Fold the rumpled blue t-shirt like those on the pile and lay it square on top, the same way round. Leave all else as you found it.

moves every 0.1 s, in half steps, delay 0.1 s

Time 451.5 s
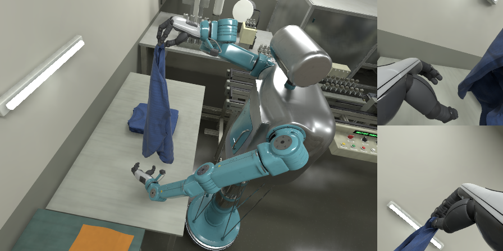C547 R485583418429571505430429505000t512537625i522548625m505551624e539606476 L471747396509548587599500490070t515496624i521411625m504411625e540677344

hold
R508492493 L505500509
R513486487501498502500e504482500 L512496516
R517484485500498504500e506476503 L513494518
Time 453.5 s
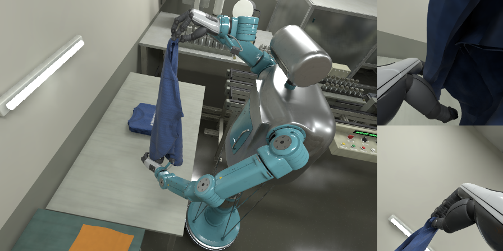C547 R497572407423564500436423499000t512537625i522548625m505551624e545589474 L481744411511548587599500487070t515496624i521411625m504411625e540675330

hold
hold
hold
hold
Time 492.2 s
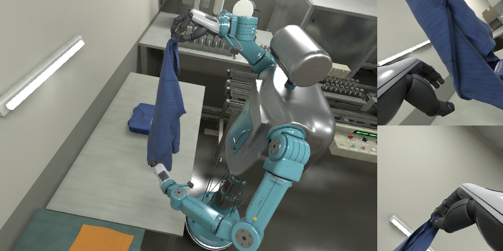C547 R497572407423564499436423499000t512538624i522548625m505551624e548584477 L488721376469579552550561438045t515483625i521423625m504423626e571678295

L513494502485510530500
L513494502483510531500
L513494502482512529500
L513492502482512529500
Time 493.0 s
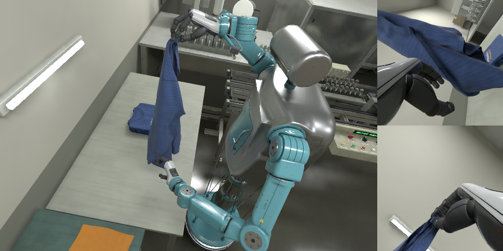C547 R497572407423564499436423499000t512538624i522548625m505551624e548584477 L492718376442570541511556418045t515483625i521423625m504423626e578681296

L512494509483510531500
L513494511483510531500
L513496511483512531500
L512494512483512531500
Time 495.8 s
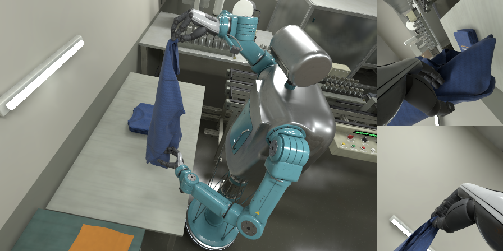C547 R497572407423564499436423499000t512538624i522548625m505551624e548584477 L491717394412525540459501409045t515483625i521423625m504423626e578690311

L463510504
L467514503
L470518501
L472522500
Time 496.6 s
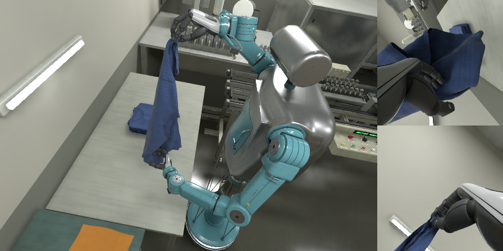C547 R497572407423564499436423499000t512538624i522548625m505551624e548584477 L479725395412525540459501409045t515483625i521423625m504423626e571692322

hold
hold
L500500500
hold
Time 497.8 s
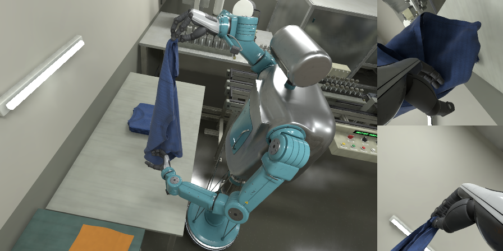C547 R497572407423564499436423499000t512538624i522548625m505551624e548584477 L478726395412525540459501409045t515483625i521423625m504423626e570693323

hold
hold
hold
hold
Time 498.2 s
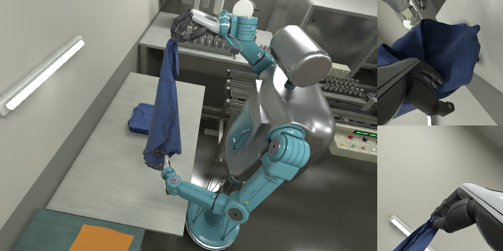C547 R497572407423564499436423499000t512538624i522548625m505551624e548584477 L478726395412525540459501409045t515483625i521423625m504423626e570693323

hold
hold
hold
hold
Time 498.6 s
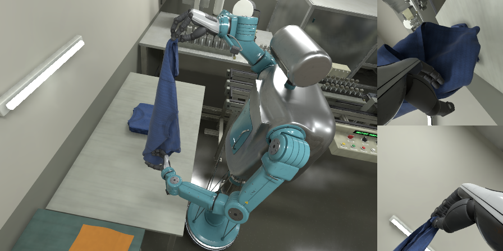C547 R497572407423564499436423499000t512538624i522548625m505551624e548584477 L478726395412525540459501409045t515483625i521423625m504423626e570693323

hold
hold
hold
hold
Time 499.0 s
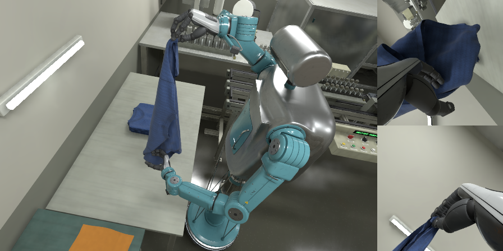C547 R497572407423564499436423499000t512538624i522548625m505551624e548584477 L478726395412525540459501409045t515483625i521423625m504423626e570693323

hold
hold
hold
hold
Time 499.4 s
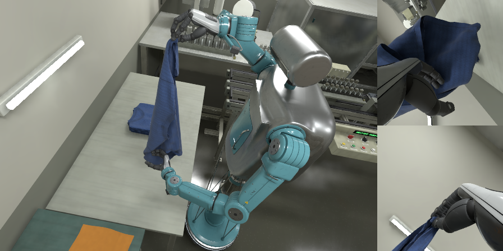C547 R497572407423564499436423499000t512538624i522548625m505551624e548584477 L478726395412525540459501409045t515483625i521423625m504423626e570693323

hold
hold
hold
hold
hold
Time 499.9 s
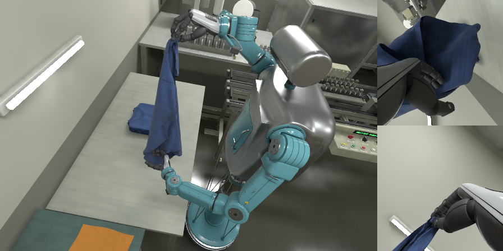C547 R497572407423564499436423499000t512538624i522548625m505551624e548584477 L478726395412525540459501409045t515483625i521423625m504423626e570693323

hold
hold
hold
hold
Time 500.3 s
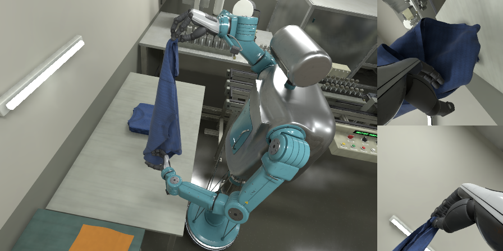C547 R497572407423564499436423499000t512538624i522548625m505551624e548584477 L478726395412525540459501409045t515483625i521423625m504423626e570693323

hold
hold
L512498486503498494500t500502500i500497500m500497500
L526496469509494483500t500507500i500492500m500492500
L535494454514490473500i500493500e531492447
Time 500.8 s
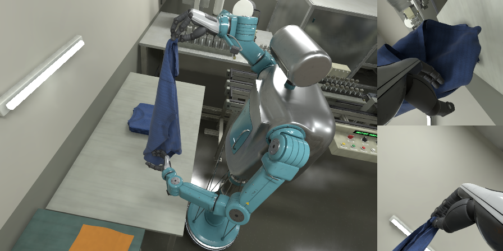C547 R497572407423564499436423499000t512538624i522548625m505551624e548584477 L480726392413529539461506408050t515486625i521420625m504420626e573692320

L541494448517490469500e535488442
L540496453518488468500e535488449
L533496462520488467500
L525498471520488467500
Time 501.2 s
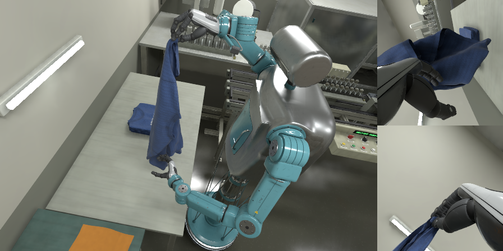C547 R497572407423564499436423499000t512538624i522548625m505551624e548584477 L489726382418544537473526407059t515490625i521416625m504415626e580690309

L520500479518488468500
L516502484517488466500
L514502485517490466500
L511506484520490467500
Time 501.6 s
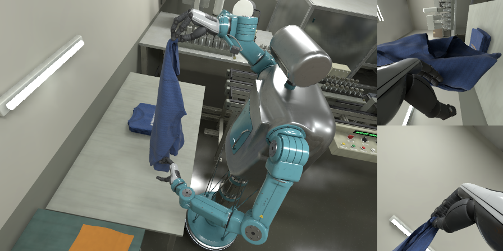C547 R497572407423564499436423499000t512538624i522548625m505551624e548584477 L493726378428559537489543410059t515490625i521416625m504415626e582687304

L509508488520488467500
L509510488517488466500
L507512489517488466500
L507512491518488468500
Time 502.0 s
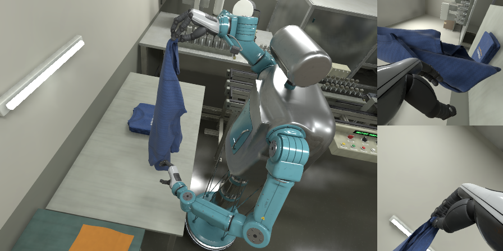C547 R497572407423564499436423499000t512538624i522548625m505551624e548584477 L495729375440570540509555417059t515490625i521416625m504415626e583686302

L507512491518488468500e496492489
L507512491517488466500
L506514494519488465500
L507514496519486470500
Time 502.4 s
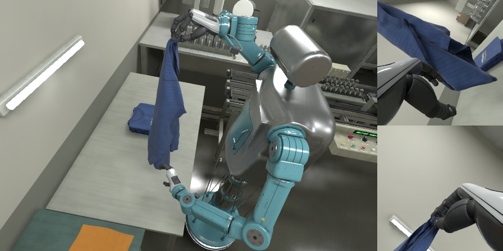C547 R497572407423564499436423499000t512538624i522548625m505551624e548584477 L497732374455577546530561427059t515490625i521416625m504415626e581685300

L508514498520482472500
L511512498520480474500
L512512500521478476500
L511514503522476478500
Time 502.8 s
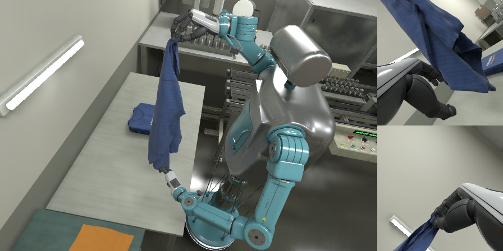C547 R497572407423564499436423499000t512538624i522548625m505551624e548584477 L499735374463577551552563442059t515490625i521416625m504415626e585686301

L509516504522474478500
L510516506521474476500
L510514506519474477500
L511516507520476479500
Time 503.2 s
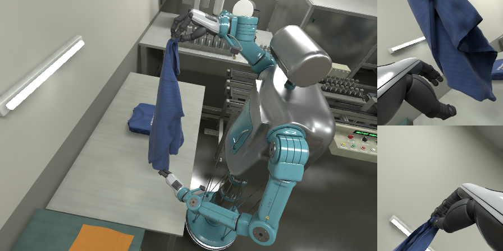C547 R497572407423564499436423499000t512538624i522548625m505551624e548584477 L501738375466575557572560464059t515490625i521416625m504415626e591689305

L511516510522476478500
L509516511521474476500
L510516513521474476500
L511518514522476478500
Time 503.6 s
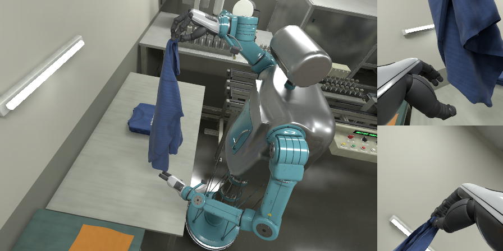C547 R497572407423564499436423499000t512538624i522548625m505551624e548584477 L504741378468571562586550487059t515490625i521416625m504415626e596692311

L512518516520476479500
L512518516520476479500
L510518517521474476500
L511520519521474476500
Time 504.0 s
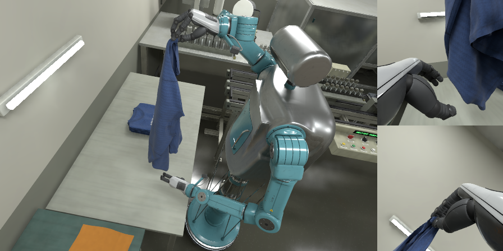C547 R497572407423564499436423499000t512538624i522548625m505551624e548584477 L506745381468567567593535510059t515490625i521416625m504415626e601694318

L511520522520476479500
L512520523520476479500
L512520523521476476500
L511518522519476477500e508504530
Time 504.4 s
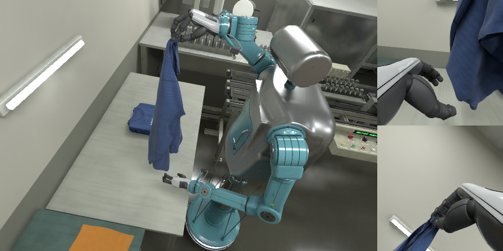C547 R497572407423564499436423499000t512538624i522548625m505551624e548584477 L508749386466561571594516531059t515490625i521416625m504415626e606696327

L509516523517480481500e504502526
R500500500 L506512518512484486500e503502521
L504508514510488489500e502502515
L502506508e500502507
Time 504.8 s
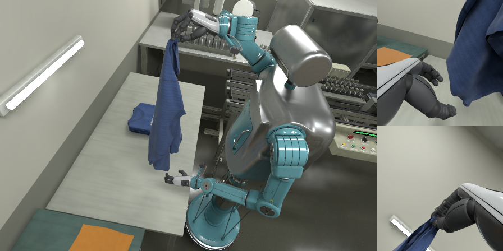C547 R497572407423564499436423499000t512538624i522548625m505551624e548584477 L510752390464558573590501543059t515490625i521416625m504415626e606696332

hold
hold
hold
hold
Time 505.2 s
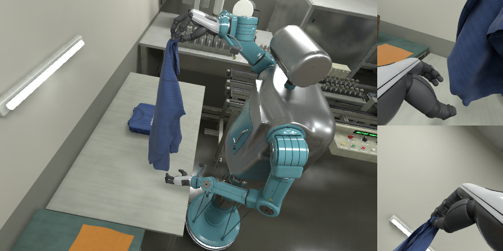C547 R497572407423564499436423499000t512538624i522548625m505551624e548584477 L510752390464558573590501544059t515490625i521416625m504415626e606697332

hold
hold
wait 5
R500484500 L493504500504506500500
R500466500 L484510500508512502500
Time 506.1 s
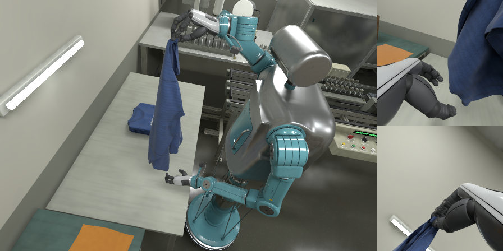C547 R497571407423564499436423499000t512538624i522548625m505551624e548584477 L509752391465557574591500543060t515490625i521416625m504415626e605697331

R500452500 L474514499512518505500
R500448500 L472516500516524504500
R500450500 L470514501516526504500
R502460499e514476492 L474510504515524502500
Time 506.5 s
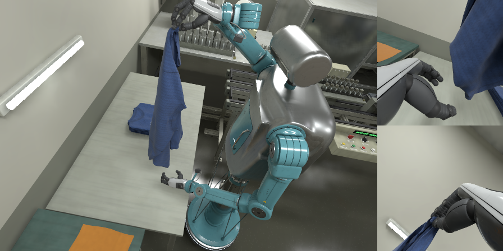C547 R497561407424565499435424499000t512538624i522548625m505551624e550580475 L504755391476548585596500528060t515490625i521416625m504415626e594697329

R502470499 L479506508514522504500
R501480502 L483504515511518503500
R500486500 L485502534510514501500
R500488500 L488502551507512500500
